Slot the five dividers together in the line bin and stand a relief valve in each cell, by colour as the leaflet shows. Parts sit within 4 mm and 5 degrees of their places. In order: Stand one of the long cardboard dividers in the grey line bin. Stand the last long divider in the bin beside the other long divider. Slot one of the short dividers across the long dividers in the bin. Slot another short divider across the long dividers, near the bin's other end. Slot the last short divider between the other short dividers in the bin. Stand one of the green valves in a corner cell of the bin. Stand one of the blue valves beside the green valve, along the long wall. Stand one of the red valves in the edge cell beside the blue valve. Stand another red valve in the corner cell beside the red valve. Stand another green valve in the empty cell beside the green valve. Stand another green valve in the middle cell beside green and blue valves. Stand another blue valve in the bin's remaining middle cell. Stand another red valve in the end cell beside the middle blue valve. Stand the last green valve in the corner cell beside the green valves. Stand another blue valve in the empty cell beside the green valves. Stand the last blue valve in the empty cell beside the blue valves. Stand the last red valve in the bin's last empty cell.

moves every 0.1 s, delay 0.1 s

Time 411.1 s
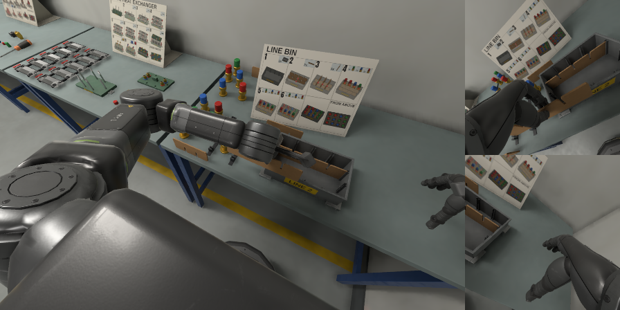C555 R621610289500600500547500588096t515488623i521606624m504606625r487607622l472604602e628556190 L532618328500600500456500410001t515462624i524447626m507446625r490459559l478459553e448579339 E528556

L560489498e560494498
L559488499e557492495
L556490499500501499500e553493491
L550492498e547493489
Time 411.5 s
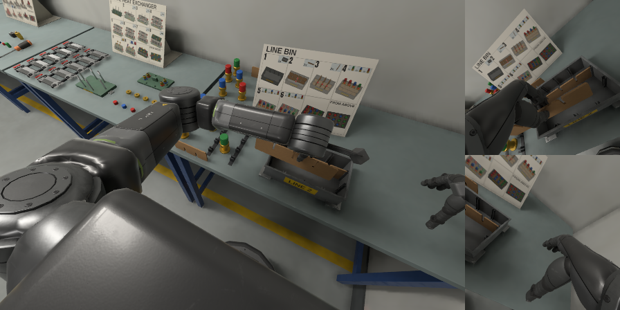C555 R621611289500600500547500588096t515488623i521606624m504606625r487607622l472604602e627556190 L555614328500600499454499411001t515462624i524447626m507446625r490459559l478459553e471576337 E528556

L539497498500501499500
L524503499
L510508500
L502509500
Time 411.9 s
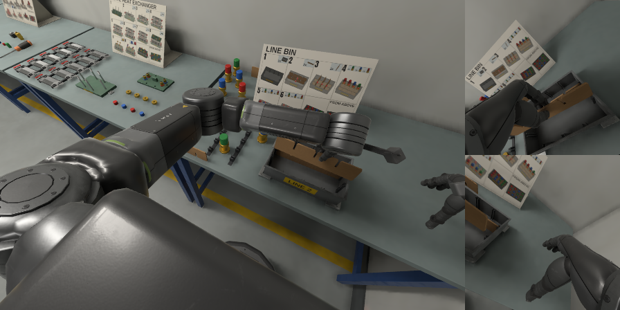C555 R620611289500600500547500588096t515488623i521606624m504606625r487607622l472604602e627556191 L567615327500600499453499412001t515462624i524447626m507446625r490459559l478459553e480576334 E528556

L498506500
L498503500
hold
L499500499500501500500
